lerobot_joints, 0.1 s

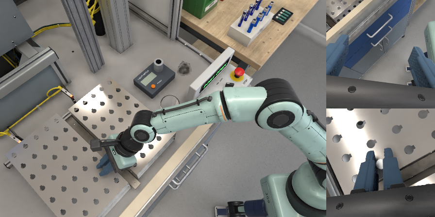R joints 6 38 -1 74 10 30 135, 631 -218 983, 59 27 -76, 42 -91 0, 14. L joints -7 -9 1 113 32 69 71, 289 60 1185, 5 -78 -63, -96 13 -23, 94. Torso joints 339. Camera 486 -64 1675, -6 -45 -89, -100 6 4
{"right_j1.pos": 5.6, "right_j2.pos": 37.9, "right_j3.pos": -0.7, "right_j4.pos": 73.6, "right_j5.pos": 9.6, "right_j6.pos": 29.5, "right_j7.pos": 134.7, "right_grip.pos": 15, "left_j1.pos": -6.8, "left_j2.pos": -8.8, "left_j3.pos": 1.4, "left_j4.pos": 112.7, "left_j5.pos": 32.4, "left_j6.pos": 68.7, "left_j7.pos": 71.4, "left_grip.pos": 100, "t1.pos": 339.4}

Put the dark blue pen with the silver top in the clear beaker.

{"right_j1.pos": 5.2, "right_j2.pos": 37.5, "right_j3.pos": -1.0, "right_j4.pos": 73.1, "right_j5.pos": 9.4, "right_j6.pos": 30.3, "right_j7.pos": 135.2, "right_grip.pos": 7, "left_j1.pos": -6.8, "left_j2.pos": -8.8, "left_j3.pos": 1.4, "left_j4.pos": 112.7, "left_j5.pos": 32.5, "left_j6.pos": 68.7, "left_j7.pos": 71.4, "left_grip.pos": 100, "t1.pos": 339.4}
